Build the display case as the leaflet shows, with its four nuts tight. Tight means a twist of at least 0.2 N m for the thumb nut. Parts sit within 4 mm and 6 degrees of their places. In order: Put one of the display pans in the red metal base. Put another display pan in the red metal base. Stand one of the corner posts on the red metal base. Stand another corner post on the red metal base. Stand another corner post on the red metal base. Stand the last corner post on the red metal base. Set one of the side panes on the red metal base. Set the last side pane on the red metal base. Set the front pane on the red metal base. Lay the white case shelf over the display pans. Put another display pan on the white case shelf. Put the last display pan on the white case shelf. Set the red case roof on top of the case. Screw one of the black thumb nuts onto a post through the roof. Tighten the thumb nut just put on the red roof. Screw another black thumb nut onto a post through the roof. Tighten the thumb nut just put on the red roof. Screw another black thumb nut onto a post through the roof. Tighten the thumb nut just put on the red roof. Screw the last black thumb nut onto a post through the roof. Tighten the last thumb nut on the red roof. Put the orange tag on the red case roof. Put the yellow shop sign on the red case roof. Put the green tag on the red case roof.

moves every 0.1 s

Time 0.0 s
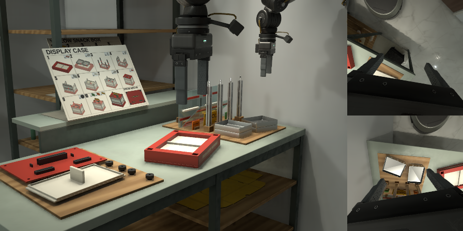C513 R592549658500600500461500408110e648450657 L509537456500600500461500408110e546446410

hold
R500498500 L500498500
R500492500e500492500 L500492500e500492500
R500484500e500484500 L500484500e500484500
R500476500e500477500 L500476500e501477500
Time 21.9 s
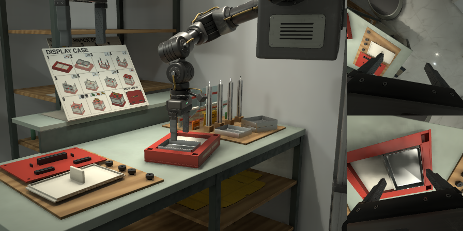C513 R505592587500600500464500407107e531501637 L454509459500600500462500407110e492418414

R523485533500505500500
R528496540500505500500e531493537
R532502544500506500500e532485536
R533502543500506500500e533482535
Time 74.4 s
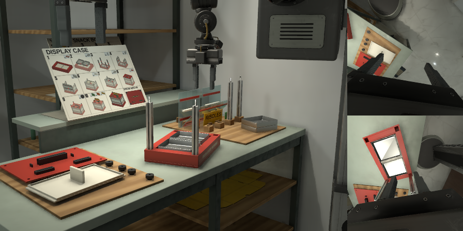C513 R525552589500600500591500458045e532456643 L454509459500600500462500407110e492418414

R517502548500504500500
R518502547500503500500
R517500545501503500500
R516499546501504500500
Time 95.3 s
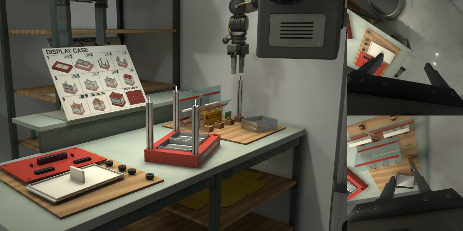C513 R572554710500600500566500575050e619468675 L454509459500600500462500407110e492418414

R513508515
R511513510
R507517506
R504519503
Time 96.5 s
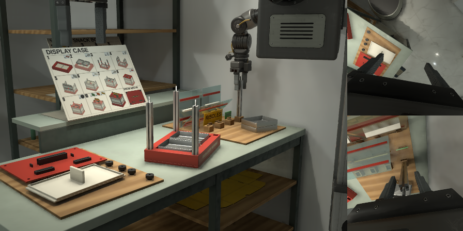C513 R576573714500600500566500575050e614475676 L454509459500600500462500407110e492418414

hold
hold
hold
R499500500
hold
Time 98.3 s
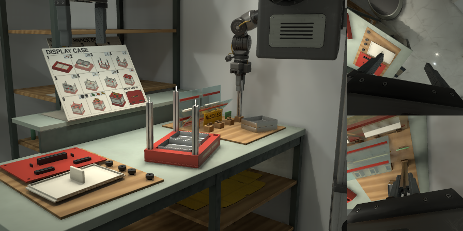C513 R576574714500600500566500575018e614475676 L454509459500600500462500407110e492418414

hold
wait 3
R501495500
R501490499
R501486499
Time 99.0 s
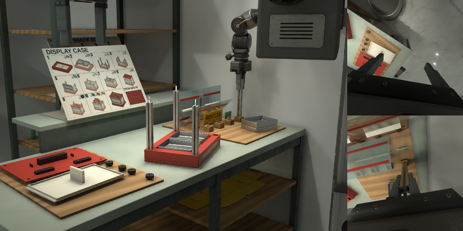C513 R576572714500600500566500575018e615475676 L454509459500600500462500407110e492418414

R501485498
R501484499
R501484499
R502483498
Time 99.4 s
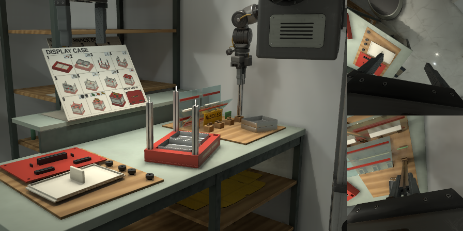C513 R576566714500600500566500575018e617473676 L454509459500600500462500407110e492418414

R504482496
R507479494
R508476492
R506478491
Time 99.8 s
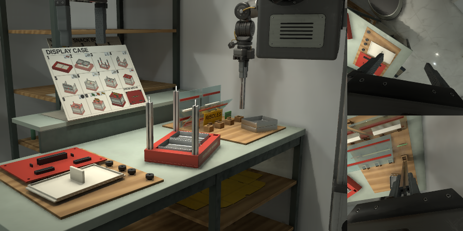C513 R579558711500600501566500575018e623472675 L454509459500600500462500407110e492418414

R504482489500499500500
R499488486
R495492483499498500500
R491497479499498499500
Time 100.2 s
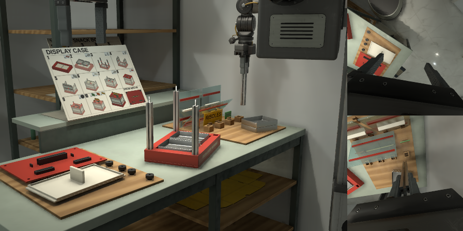C513 R578553706500600500564500577018e627472674 L454509459500600500462500407110e492418414

R489499475500497500500
R486499468500496500500
R484499463500495500500
R481499458499495500500
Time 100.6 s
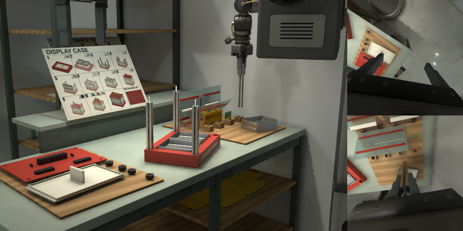C513 R572553693500600501560499580018e627472673 L454509459500600500462500407110e492418414

R481500456499495500500
R480500455499495500500
R480500455499495500500
R479500456499495500500e480492504 Le501500500
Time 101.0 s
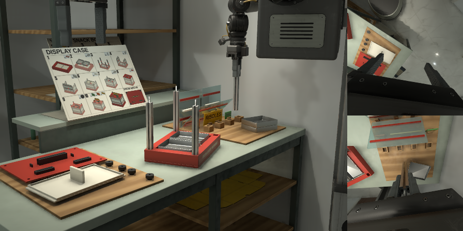C513 R565553676500600500554500584018e623471674 L454509459500600500462500407110e492418414

R479501457500495500500
R479500456500495500500
R479500454499495500500
R479500454499495500500
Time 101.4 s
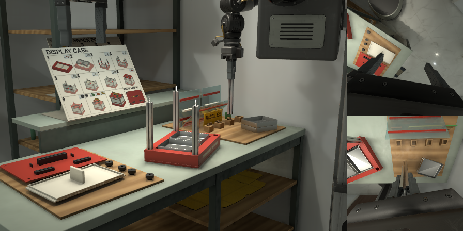C513 R556554658500600500549499587018e612468676 L454509459500600500462500407110e492418414

R479499455499495500500e459490501
R479499456500495500500e455489500
R479499456500495500500e451490497
R479500457499495500500e450492494
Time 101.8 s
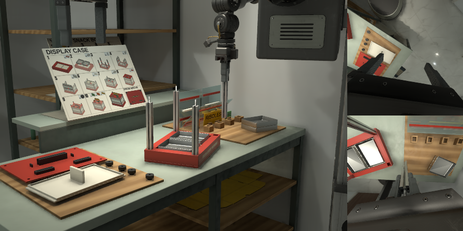C513 R548554641500600501543499590018e594464676 L454509459500600500462500407110e492418414

R481500459499495500500e451493492
R482499465499496500500
R485500471500497500500
R488502476500497500500
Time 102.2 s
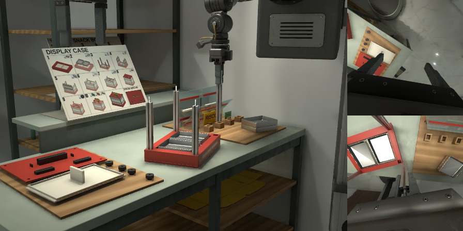C513 R541554628501600500538499593018e576462673 L454509459500600500462500407110e492418414

R491504480
R494509485500498501500
R496513489
R498514494
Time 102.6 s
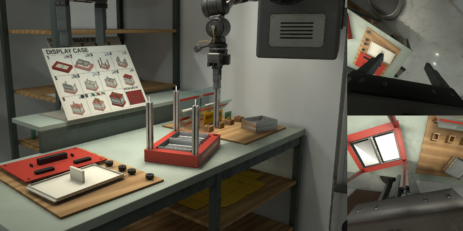C513 R539558622500600500536500593018e567465670 L454509459500600500462500407110e492418414

R499513497
R500510500
R500508500
R500505500
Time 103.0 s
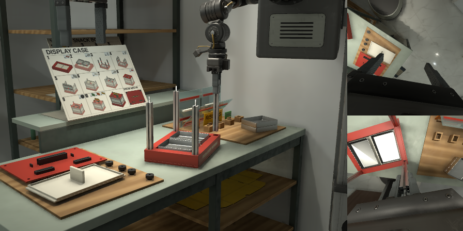C513 R539562622500600500536500593018e566468669 L454509459500600500462500407110e492418414

R501503500
R500502500
R500502500
R500502500
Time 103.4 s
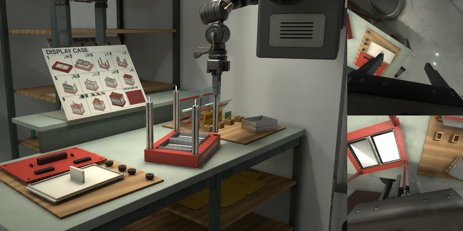C513 R539563622500600500536500593018e566469669 L454509459500600500462500407110e492418414

R501502500
R501502500
hold
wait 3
R500500500
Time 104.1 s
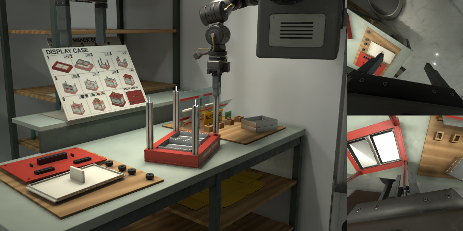C513 R539564622500600500536500593018e566470669 L454509459500600500462500407110e492418414

R500501500
hold
R500501500
R500501499
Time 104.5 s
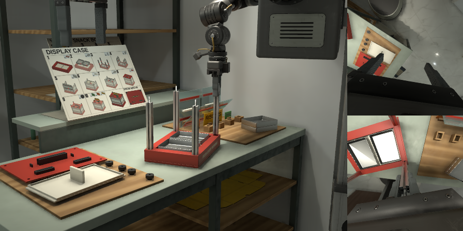C513 R539564622500600500536500593018e566470669 L454509459500600500462500407110e492418414

hold
R501501499
hold
hold
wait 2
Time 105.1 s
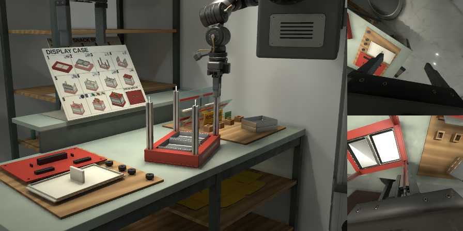C513 R539565621500600500536500593018e565471669 L454509459500600500462500407110e492418414

R500500500
hold
hold
R499500500
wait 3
R500500499
hold
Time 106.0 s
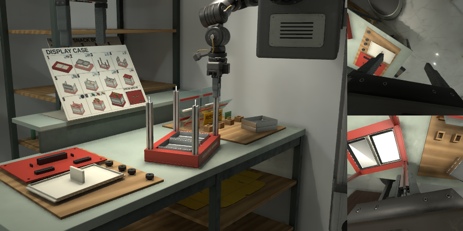C513 R539565621500600500536500593018e565471669 L454509459500600500462500407110e492418414

hold
R500501500
R500502500
R500502499
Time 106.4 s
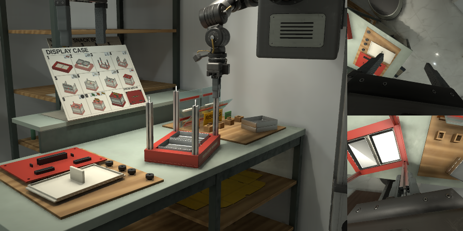C513 R539566621500600500536500593018e565471669 L454509459500600500462500407110e492418414

R500502499e498498499
R500502500
R500501500
R500500500499500500500
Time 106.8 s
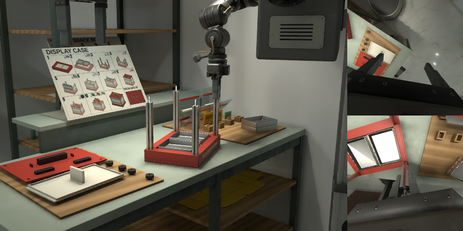C513 R539566621500600501536500593018e564471669 L454509459500600500462500407110e492418414

hold
hold
hold
R500503499
R500506499
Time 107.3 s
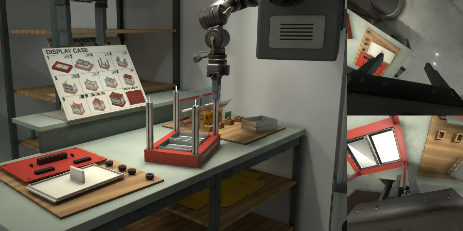C513 R539567621500600500536500593018e564471669 L454509459500600500462500407110e492418414

R500508499
R500508499
R500508499
R500507499
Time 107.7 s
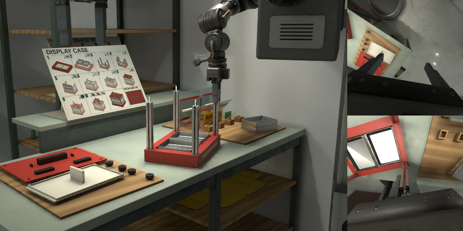C513 R539570621500600500536500593018e564474669 L454509459500600500462500407110e492418414

R500507499
R500507499
R500506500
R499504500
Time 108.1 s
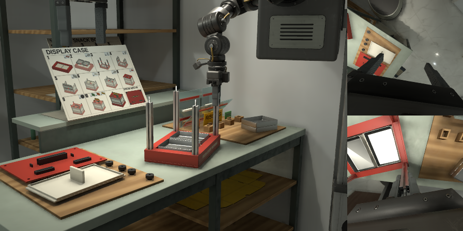C513 R539573621500600500536500593018e564476668 L454509459500600500462500407110e492418414

R499503500
R500503499
R500503499
R500504499
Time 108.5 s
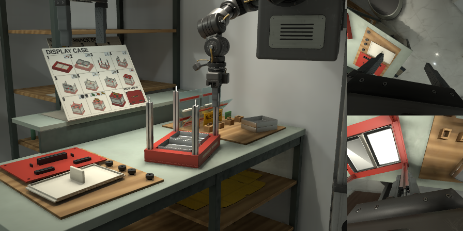C513 R538574621500600500536500593018e564477668 L454509459500600500462500407110e492418414

hold
hold
R500505500
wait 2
R500503500
R500501500
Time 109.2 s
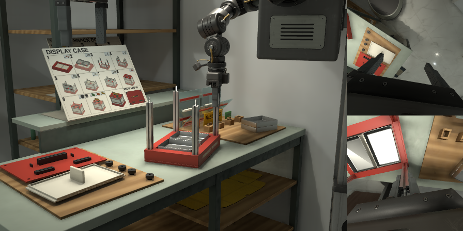C513 R538574621500600500536499593018e564477668 L454509459500600500462500407110e492418414

hold
R500501499500500500522
hold
hold
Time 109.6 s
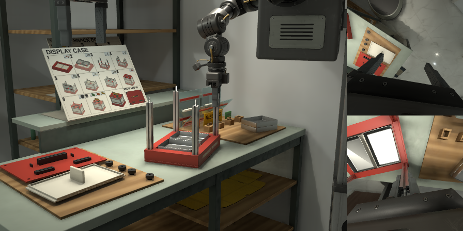C513 R538574621500600501536499593018e563477668 L454509459500600500462500407110e492418414

hold
R500501500
hold
hold
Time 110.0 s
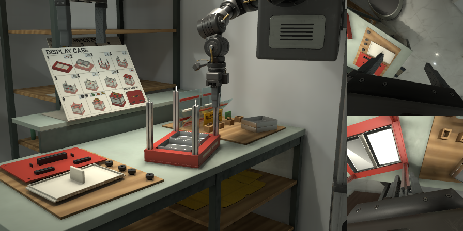C513 R538574621500600501536499593033e563477668 L454509459500600500462500407110e492418414

hold
R500500500
hold
hold
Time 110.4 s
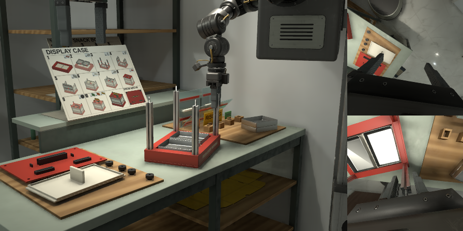C513 R538574621500600500536500593040e563477668 L454509459500600500462500407110e492418414

R501494500
R501488501
R501480501
R500475501
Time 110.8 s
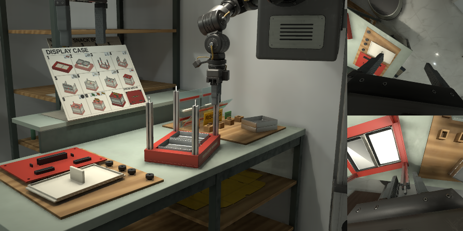C513 R538570621500600500536500593040e564474669 L454509459500600500462500407110e492418414

R500471500
R499470501500499500500e504475501
R498473503500498500500
R497477506500497500500
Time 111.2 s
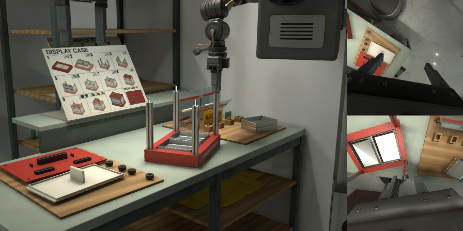C513 R538559622500600500534500594040e566465669 L454509459500600500462500407110e492418414

R497484511500495500500
R496489517500493500500
R496495523500490499500
R495498527500488499500
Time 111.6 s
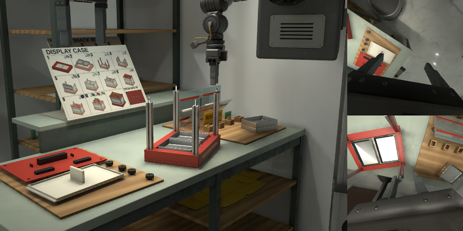C513 R537554628500600500526500597040e572462671 L454509459500600500462500407110e492418414

R494500531500486500500
R493501534500484500503
R491501538500482500500
R489500540500482500500
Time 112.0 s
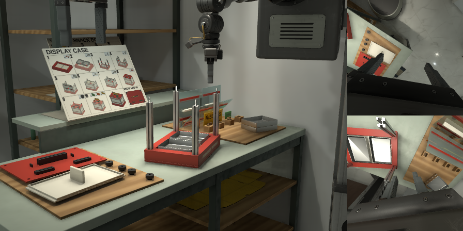C513 R534554641500600500504500600043e579463673 L454509459500600500462500407110e492418414

R488501541500482501495e511498502
R488502542500482501500
R487502542501481500500
R488502541501481500500
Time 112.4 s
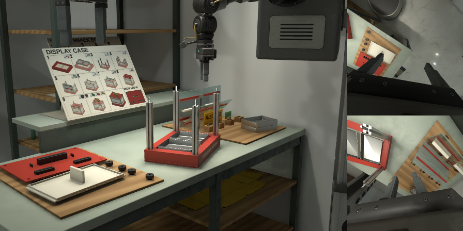C513 R530554656500600499483501599038e583463674 L454509459500600500462500407110e492418414

R489502540501481500500
R490503540500482500500
R489502541500482500500
R487501542500482501503
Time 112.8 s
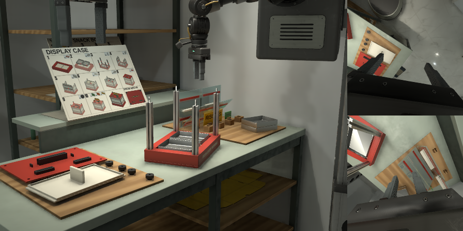C513 R525556674501600499456501590038e580463674 L454509459500600500462500407110e492418414

R487500540501482501500
R488502536501483500500
R490502532501485500500
R492504529501487500495
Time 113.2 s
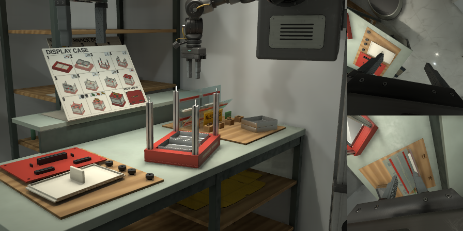C513 R520556689500600500437501577041e574464672 L454509459500600500462500407110e492418414

R492507524501488500500
R493511520500490500500
R493516515500493501500
R495521510500495501500
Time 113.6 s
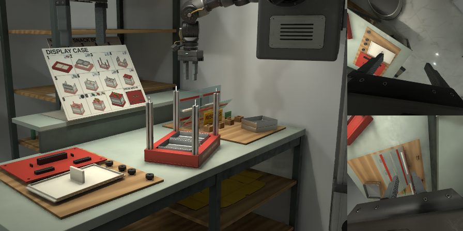C513 R517560697500600500427500568036e567467670 L454509459500600500462500407110e492418414

R497523505
R499523501
R501523500501500500500
R500522500
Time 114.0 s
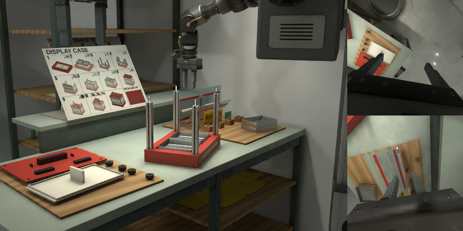C513 R516569698500600500425500566036e564472669 L454509459500600500462500407110e492418414

R500520500
R499518500
R499515500
R500511500
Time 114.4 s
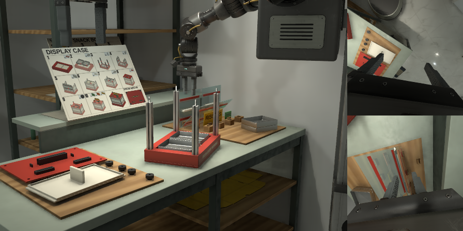C513 R516577698500600500425500566036e562477668 L454509459500600500462500407110e492418414

R500506499
R500502500
R500500500
hold
hold
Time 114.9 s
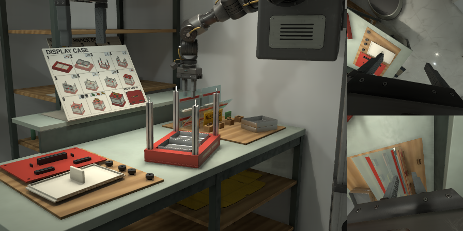C513 R516579698500600500425500566036e562478668 L454509459500600500462500407110e492418414

hold
hold
R501500500
R502500499
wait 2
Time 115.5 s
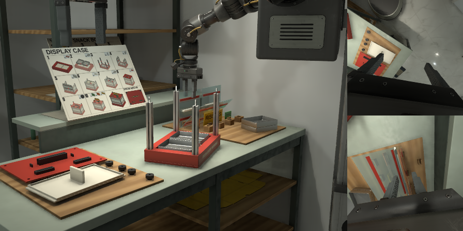C513 R517579698500600500425500566036e563478668 L454509459500600500462500407110e492418414

hold
R500500500500500500464
hold
hold
hold
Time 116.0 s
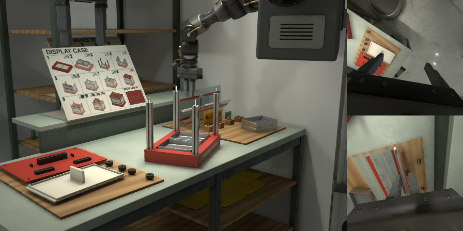C513 R517579698500600500425500566012e563478668 L454509459500600500462500407110e492418414

hold
hold
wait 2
R500494500
R500488499
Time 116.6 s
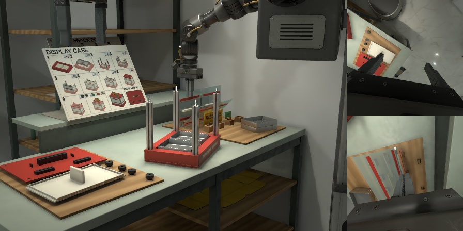C513 R517578698500600500425500566004e563478668 L454509459500600500462500407110e492418414

R500480500
R501476500
R501473501
R500474501
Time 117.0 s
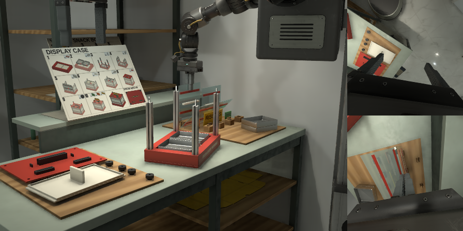C513 R517569698500600500425500566004e565472669 L454509459500600500462500407110e492418414

R500475501
R500476500
R500475499e503482500
R500474497500501500500
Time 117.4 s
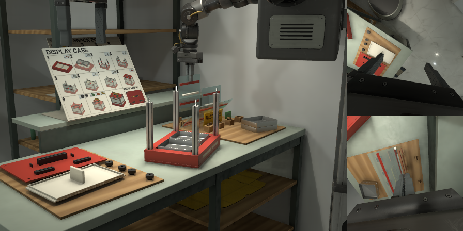C513 R517560698500600500425499566004e567466670 L454509459500600500462500407110e492418414

R502472495500503500500
R503472493500504500500
R503469490499505500500
R503467488499507499500
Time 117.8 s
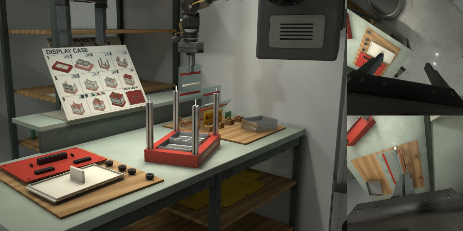C513 R517549696499600500428499570004e570459670 L454509459500600500462500407110e492418414

R505466485500509499500
R506466483500510500500
R506466479500512500500e516480501
R506466475500514500500e513476498
